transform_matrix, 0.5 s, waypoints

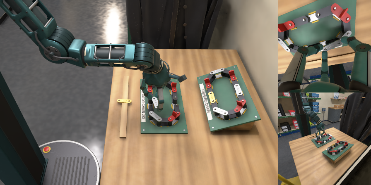R 548 -30 78, -1 1 -100, -76 -65 0, 43, tips 0 -14 152, 51 30 152, -14 8 153. Base. Camera 453 -681 752, 4 71 -70, 100 -5 1
matrix: 0.654 -0.757 -0.008 0.548 -0.757 -0.654 0.013 -0.030 -0.015 -0.002 -1.000 0.078; gripper: 0.043; thumb: 0.000 -0.014 0.152; index: 0.051 0.030 0.152; middle: -0.014 0.008 0.153
base: 0.000 0.000 0.000

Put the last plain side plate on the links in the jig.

matrix: 0.477 -0.879 -0.004 0.605 -0.879 -0.477 0.015 -0.011 -0.016 -0.004 -1.000 0.077; gripper: 0.029; thumb: 0.000 -0.011 0.151; index: 0.048 0.027 0.152; middle: -0.011 0.006 0.152
